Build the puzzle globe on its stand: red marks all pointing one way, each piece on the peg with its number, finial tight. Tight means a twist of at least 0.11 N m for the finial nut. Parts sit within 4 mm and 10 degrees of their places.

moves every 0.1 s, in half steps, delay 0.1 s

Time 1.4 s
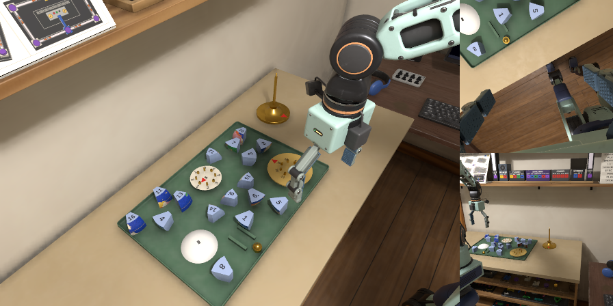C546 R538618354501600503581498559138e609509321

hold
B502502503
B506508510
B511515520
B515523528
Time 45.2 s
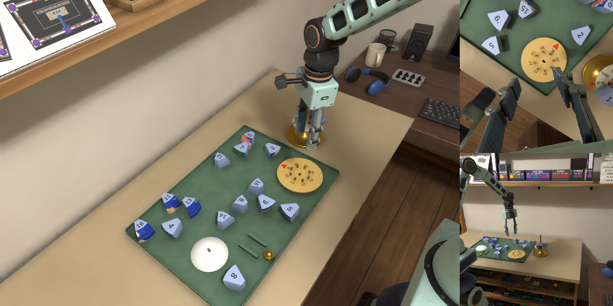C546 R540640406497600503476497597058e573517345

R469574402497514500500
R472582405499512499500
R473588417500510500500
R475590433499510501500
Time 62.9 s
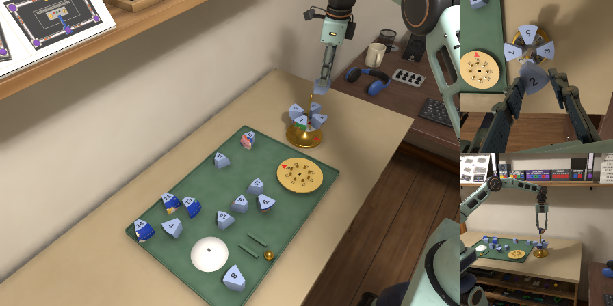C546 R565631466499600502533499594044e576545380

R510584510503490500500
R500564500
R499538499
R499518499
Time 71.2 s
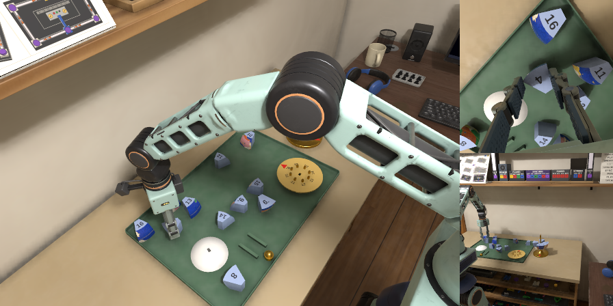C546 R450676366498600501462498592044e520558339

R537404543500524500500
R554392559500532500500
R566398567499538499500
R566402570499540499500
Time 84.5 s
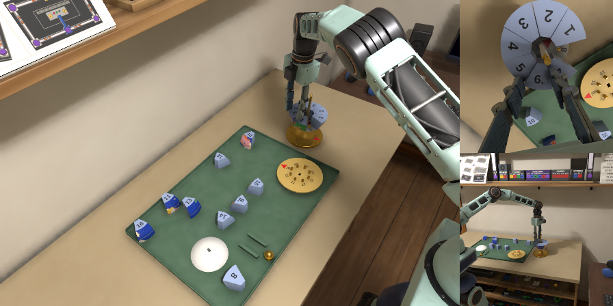C546 R545660463502600499553498415044e553562381

hold
R500502500500500500515
R500502500500500500510
hold
hold
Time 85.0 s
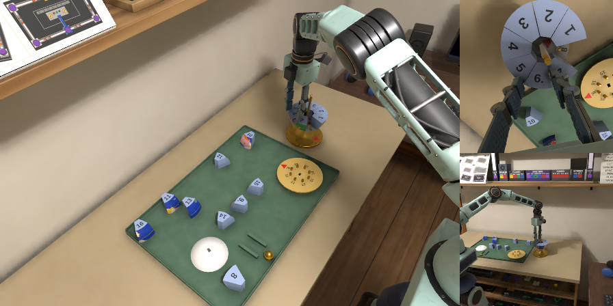C546 R545660463502600499553498415050e553563381

R500496494500498500500
R495490485500494500500
R485486464501488501500
R471490434500480500500
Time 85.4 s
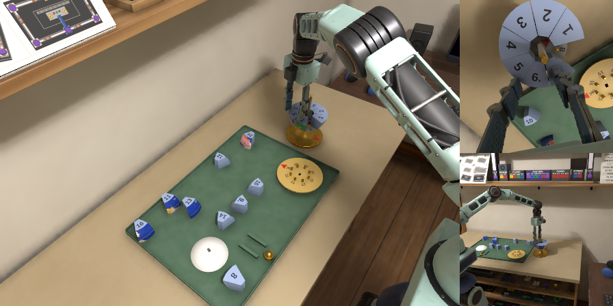C546 R545660462502600499555498417054e552561380

R460496408500470500500
R456498392500464500500e468434426
R458498387500464497500
R458500387500464497500
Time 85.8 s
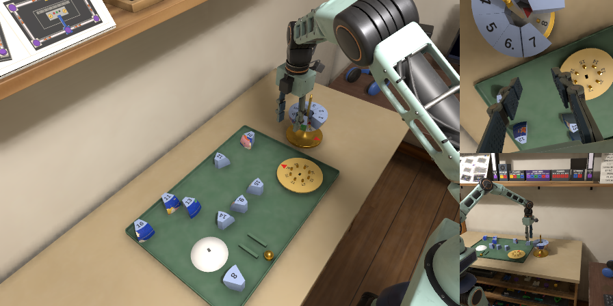C546 R537658444501600500571499430054e547547367

R457500388499462499500
R454498385497462500500
R453496384499462499500
R454496383499462499500
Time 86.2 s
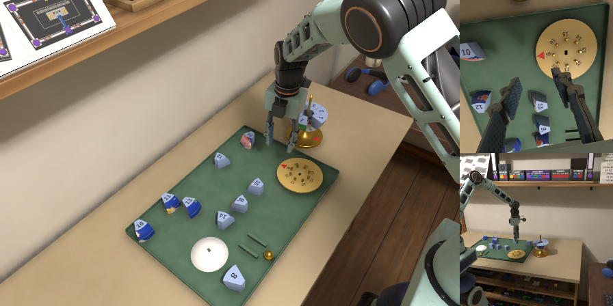C546 R527658420502600501588499452054e544535351

R457498382499462499504
R461500384499462499500
R461502387499464499500
R458504389497464500500
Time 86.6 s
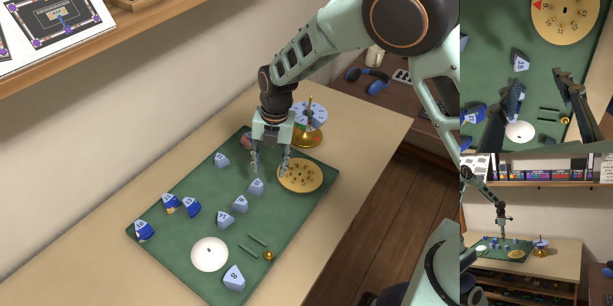C546 R517658394502600502598498480058e545527337

R456504387497462500500
R457502385500462500500
R455500384500462500500
R453500381499462499500
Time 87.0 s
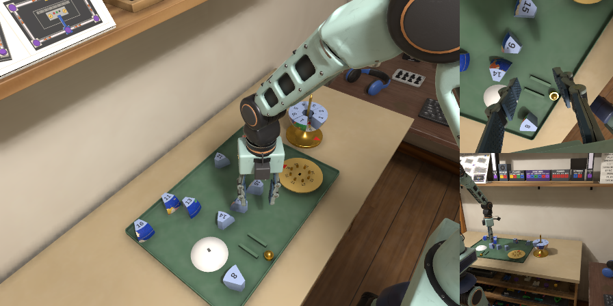C546 R508658370502600503600498507058e546523326

R454504385499464499500
R453510384499462501500
R457526397499466501500
R468548420499474499500
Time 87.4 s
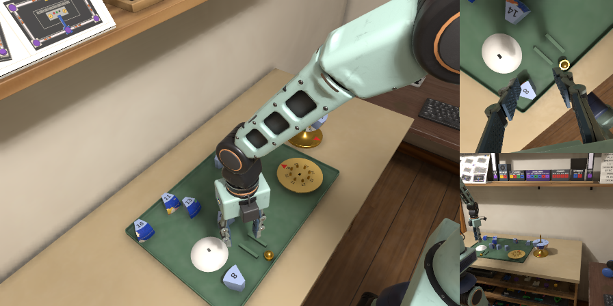C546 R497659345501600503593498535058e545522315

R479558447499484499500
R488548475499492501500
R495528490
R499510499
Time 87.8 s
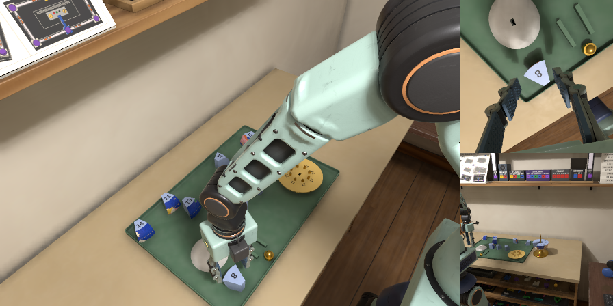C546 R492670332502600503588497548058e536528312

hold
hold
R501508501
R501518501
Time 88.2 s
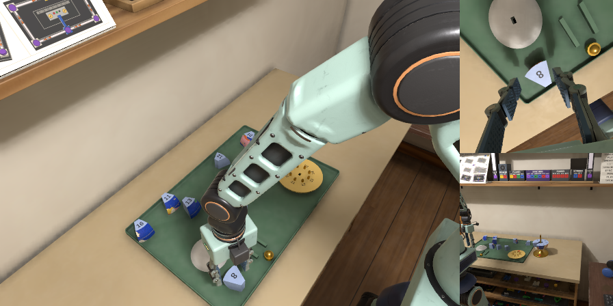C546 R491671332501600503588498548058e536528312

R500524503
R500524500
R500518500
R500510500500500500476
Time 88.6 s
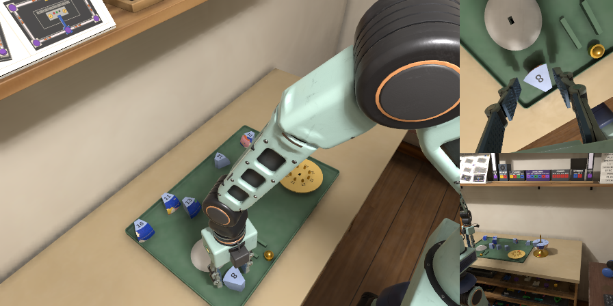C546 R492676332501600503588498548058e533531313

hold
hold
hold
hold
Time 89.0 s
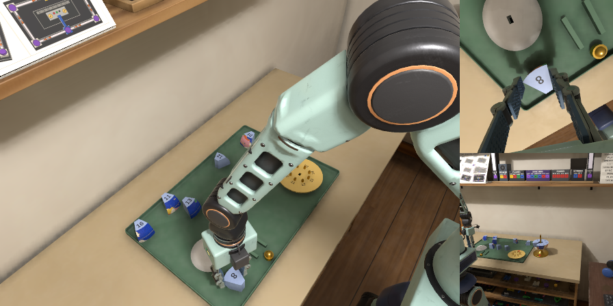C546 R492677332501600503588498548045e532532313

hold
R500496500
R502484504500498500500
R506466511500492500500
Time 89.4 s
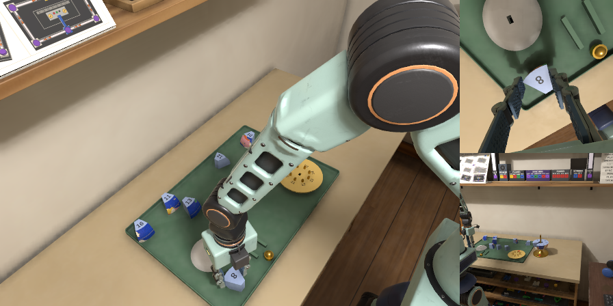C546 R492677332501600503588498548044e532532313

R519450535500480500500
R533438561500464500500
R547436588500450500500
R557438603499442499500
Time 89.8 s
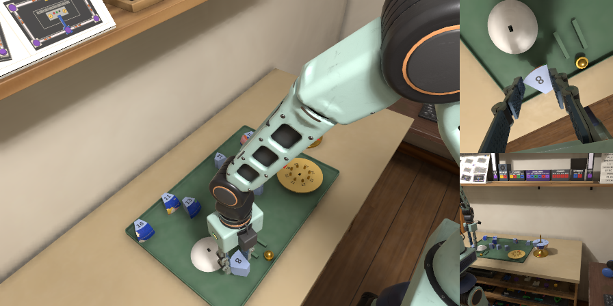C546 R495667340500600503579498561044e541525317

R561436610499440499500e568468547
R563438608501438499500
R563450606501436499500
R561468607501436499500
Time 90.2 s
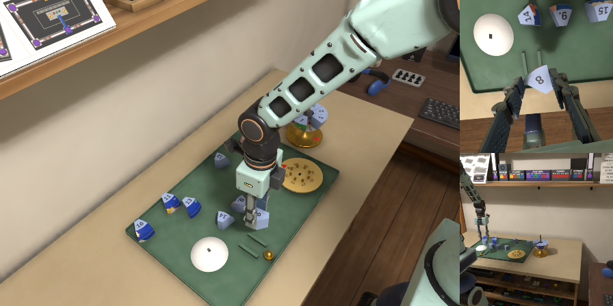C546 R508653363498600502545499589044e556517328

R561484613501434499500
R560494614501434499500
R561500613500436500500
R561500613501434501500
